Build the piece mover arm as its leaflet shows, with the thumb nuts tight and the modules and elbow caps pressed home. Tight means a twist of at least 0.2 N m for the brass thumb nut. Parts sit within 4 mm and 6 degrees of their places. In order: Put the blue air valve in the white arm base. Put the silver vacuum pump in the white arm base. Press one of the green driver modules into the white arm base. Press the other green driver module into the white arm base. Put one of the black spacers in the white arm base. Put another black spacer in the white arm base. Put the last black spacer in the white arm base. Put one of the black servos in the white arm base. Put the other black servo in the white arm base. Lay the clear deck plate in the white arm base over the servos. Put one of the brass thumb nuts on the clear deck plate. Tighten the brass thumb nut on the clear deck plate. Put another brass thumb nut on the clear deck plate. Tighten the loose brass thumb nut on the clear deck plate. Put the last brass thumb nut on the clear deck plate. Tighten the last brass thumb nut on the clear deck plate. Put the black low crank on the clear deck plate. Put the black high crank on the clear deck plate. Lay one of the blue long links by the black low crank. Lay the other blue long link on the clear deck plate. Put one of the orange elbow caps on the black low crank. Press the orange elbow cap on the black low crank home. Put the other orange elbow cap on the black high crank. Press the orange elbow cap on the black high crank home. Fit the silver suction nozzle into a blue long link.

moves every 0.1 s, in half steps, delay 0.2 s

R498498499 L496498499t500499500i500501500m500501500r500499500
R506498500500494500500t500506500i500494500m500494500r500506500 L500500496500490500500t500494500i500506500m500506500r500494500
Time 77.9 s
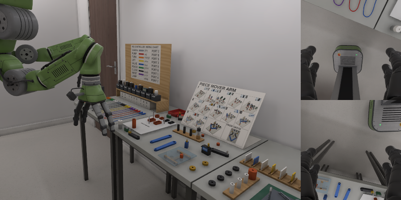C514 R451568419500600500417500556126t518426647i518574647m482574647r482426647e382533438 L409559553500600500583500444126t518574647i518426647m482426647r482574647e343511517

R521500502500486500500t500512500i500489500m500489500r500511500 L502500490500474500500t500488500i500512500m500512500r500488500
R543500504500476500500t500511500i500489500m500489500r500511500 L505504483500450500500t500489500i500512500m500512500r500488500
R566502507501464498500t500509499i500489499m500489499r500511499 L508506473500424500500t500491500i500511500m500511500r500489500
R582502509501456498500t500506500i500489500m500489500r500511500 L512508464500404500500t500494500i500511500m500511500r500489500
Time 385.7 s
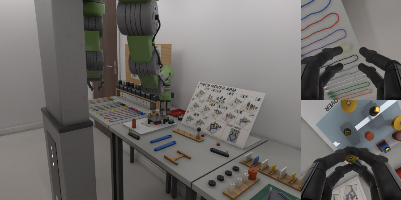C514 R525600551500600500487500599000t519495647i518504646m482506647r482496645e505539476 L408570595500600500402500479030t518523647i518477647m482477646r482523647e425535525

R500498497500374500500i500478488m500476486r500519490
R500498497498374499500t500519490i500476486m500474485r500520489
R500498497498374499500t500517490i500477486m500476485r500519489
R500498497500374500500t500511494i500486493m500484492r500510495
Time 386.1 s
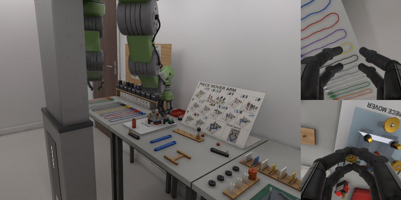C514 R525600551500600500414500551000t519495647i518505646m482506647r482497645e505538476 L408570596500600500402500479030t518523647i518477647m482477646r482523647e425535525

R498498496500374500500t500504498i500496498m500495497r500500499
R500498497500374500500t500503498i500498499m500496497r500499500
R500500497500372500500
R501498498500372500500t500503497i500497498
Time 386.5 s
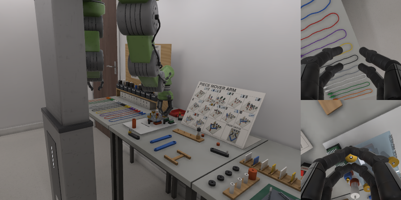C514 R525600551500600500406500465000t519494647i518505646m482507647r482495645e505537476 L408570595500600500402500479030t518523647i518477647m482477646r482523647e425535525

R500498497500374500500t500503498
R500498497501374498500r500502499
R500498497501374498500
R498498496500374500500
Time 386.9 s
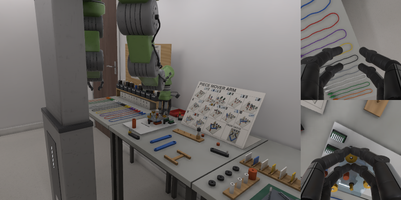C514 R525600551500600500469500405000t519493646i518506646m482506646r482493645e505535477 L408570595500600500402500479030t518523647i518477647m482477646r482523647e425535525

R498498496500374500500
R500500497500374500500
R501500498500374500500
R501498498500374500500
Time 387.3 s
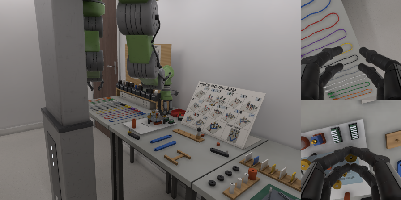C514 R525600551500600500555500417000t519493646i518506646m482506646r482493645e505534476 L408570595500600500402500479030t518523647i518477647m482477646r482523647e425535525

R500498497500382500500t500503498
R498506496500422500500i500498499
R500512497500476500500
R500510497500544500500
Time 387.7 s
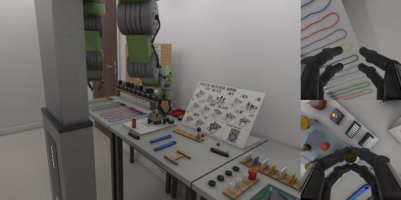C514 R525600551500600500599500486000t519493646i518506646m482506646r482493645e505532477 L408570595500600500402500479030t518523647i518477647m482477646r482523647e425535525

R500504497500596500500t500506498i500493498m500493497r500506498
R500502497503624500500t500513494i500484492m500483492r500515493
R500502497501630498500t500518491i500477488m500476487r500522489
R500502497500628500500t500518491r500521489
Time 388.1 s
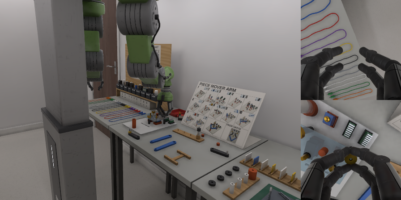C514 R525601551500600500587500451000t519493646i518505645m482507646r482494645e505533477 L408570595500600500402500479030t518523647i518477647m482477646r482523647e425535525

R500500500502628501500i500478488
R501498498502626501500m500477487
R500498497500628500500t499517491
R501500498500628500500
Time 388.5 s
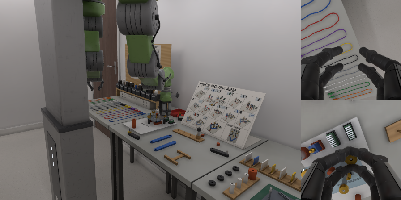C514 R525602551500600500515500401000t519495646i518502644m482505646r482498643e505535476 L408570595500600500402500479030t518523647i518477647m482477646r482523647e425535525

R501500498500626500500t499518491i500479489r500518490
R500500497500626500500
R500500497500628500500
R500500497500626500500t500519490
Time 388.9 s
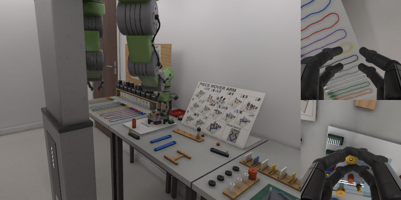C514 R525602551500600500432500427000t519495647i518502644m482506647r482498643e505536476 L408570595500600500402500479030t518523647i518477647m482477646r482523647e425535525

R500500497500626500500t500518490m500476486
R500500497500626500500t500520490
R500500497500626500500t500518490
R500500497500626500500t500520489i500480488
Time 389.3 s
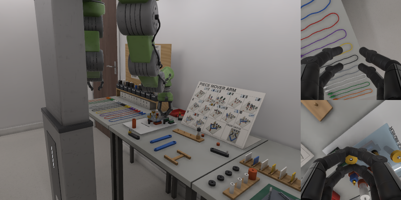C514 R525602551500600500400500508000t519495647i518501645m482506647r482498643e505538476 L408570595500600500402500479030t518523647i518477647m482477646r482523647e425535525

R500500497502626501500t499519490
R500500497502626501500
R501500498500628500500
R501500498500626500500
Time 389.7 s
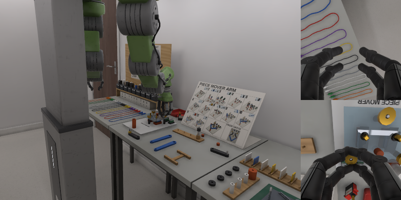C514 R525602551500600500444500583000t519495647i518501644m482506647r482499643e505539476 L408570595500600500402500479030t518523647i518477647m482477646r482523647e425535525

R501500498501618498500t500518490i500482490m500476487r500516492
R501500498501578498500m500477487
Rt500520489i500481489m500475485r500518490
Rt500517491i500484492m500479488r500514493
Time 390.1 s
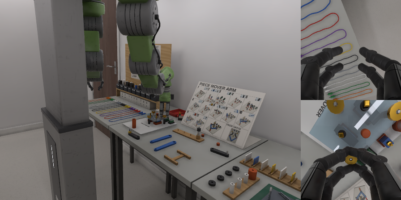C514 R525602551501600500525500597000t519494648i518501644m482506647r482499643e505539476 L408570595500600500402500479030t518523647i518477647m482477646r482523647e425535525

Rt500520489i500481489m500475485r500518490
R500498497
R500492497t499517491i500484492m500479488r500514493
R500486497500492500500
R501486498500450500500t499515493i500487494m500482490r500511495
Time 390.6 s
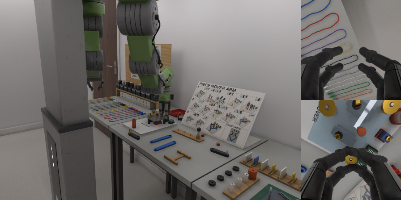C514 R525602551501600500530500595000t519494648i518501644m482506647r482499644e505539476 L408570595500600500402500479030t518523647i518477647m482477646r482523647e425535525

R500492497500404500500t500512494i500490495m500484492r500509496
R500498497500380500500t500510495i500492497m500486494r500506498
R500498497500374500500t500512494i500491496m500484492r500507497
R500498497500374500500t500515492i500487494m500481490r500511495
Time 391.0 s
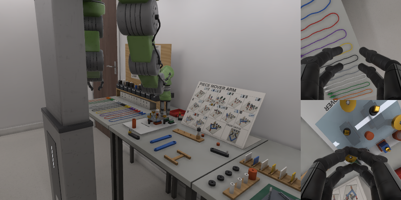C514 R525600551501600500486500599000t519493648i518502645m482508648r482498644e505539476 L408570595500600500402500479030t518523647i518477647m482477646r482523647e425535525

R500498497500374500500t500517491i500485492m500479488r500513493
R500500497498374499500t500519490i500482491m500476487r500515492
R500498497498374499500i500481490m500475486r500517491
R500498497500374500500t499520489i500481489m500474485r500517491
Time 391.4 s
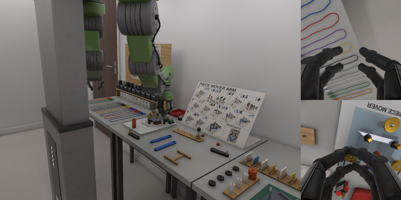C514 R525600551500600501414500551000t519493648i518502645m482508648r482498644e505538476 L408570595500600500402500479030t518523647i518477647m482477646r482523647e425535525

R500498497500374500500t499513493i500489495m500483491r500509496
R500500497500374500500t499506497i500499500m500493497r500499501
R500498497500372500500t500505497i500501500m500494497r500498501
R500498497500372500500
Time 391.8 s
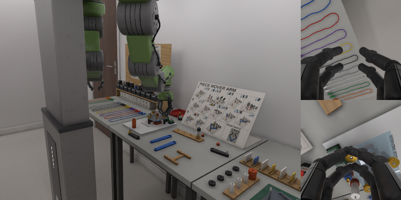C514 R525600551500600500406500465000t519492648i518502644m482508648r482498644e505537476 L408570595500600500402500479030t518523647i518477647m482477646r482523647e425535525

R500498497501374498500m500495497
R500498497501374498500t500505497
R500498497500374500500r500502499
R498498496500374500500
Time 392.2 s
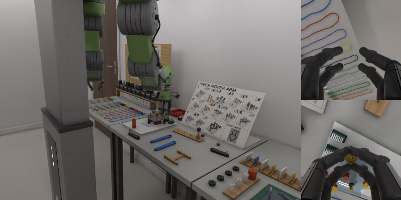C514 R525600551500600500470500405000t519492648i518504645m482507647r482494645e505536476 L408570595500600500402500479030t518523647i518477647m482477646r482523647e425535525

R500498497500374500500t500504498i500499500
R500500497500374500500
R500498497500374500500
R500498497501374498500
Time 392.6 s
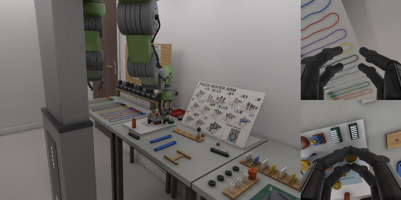C514 R525600551500600500555500417000t519492647i518504644m482506646r482493645e505534476 L408570595500600500402500479030t518523647i518477647m482477646r482523647e425535525

R500498497501382498500
R500506497500424500500t500504498
R500512497500478500500i500499500
R500510497500544500500i500499500
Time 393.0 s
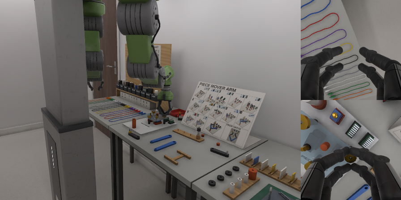C514 R525600551501600500599499486000t519492647i518504644m482506646r482493645e505532476 L408570595500600500402500479030t518523647i518477647m482477646r482523647e425535525

R500504497500596500500t500507497i500496499m500492497r500506498
R500504497500622500500t500513493i500488494m500484492r500514493
R500504497502628501500t500520489i500480489m500475486r500522488
R500502497502630501500
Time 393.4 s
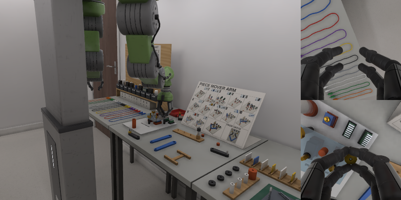C514 R525601551500600500587500451000t519492647i518503644m482507646r482494645e505533477 L408570595500600500402500479030t518523647i518477647m482477646r482523647e425535525

R500502497500630500500
R500502497500628500500i500481490
R500502497500628500500t499520490
R500502497500630500500
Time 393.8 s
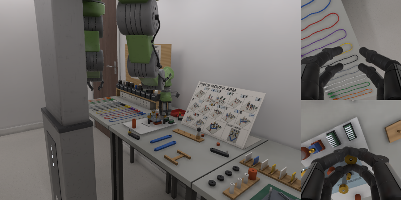C514 R525602551500600500515500401000t519493647i518502643m482506646r482496644e505535477 L408570595500600500402500479030t518523647i518477647m482477646r482523647e425535525

R500502497500628500500i500480490
R500502497500628500500t500520490m500475486r500521489
R500502497500628500500
R500502497500630500500
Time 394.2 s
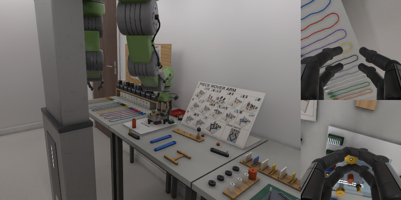C514 R525602551500600500433500426000t518493647i518502643m482506646r482496644e505536476 L408570595500600500402500479030t518523647i518477647m482477646r482523647e425535525

R500502497502628501500
R501502498502628501500t500521489
R501502498500628500500
R501502498500630500500
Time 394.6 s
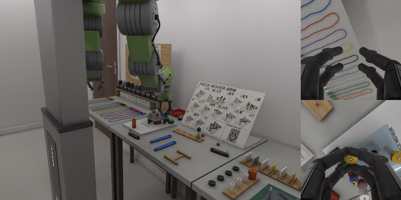C514 R525602551500600500400500507000t519493647i518501643m482506646r482496645e505538476 L408570595500600500402500479030t518523647i518477647m482477646r482523647e425535525

R498502499500630500500m500477487r500518490
R498502499502628501500
R501502498502628501500
R501502496500628500500
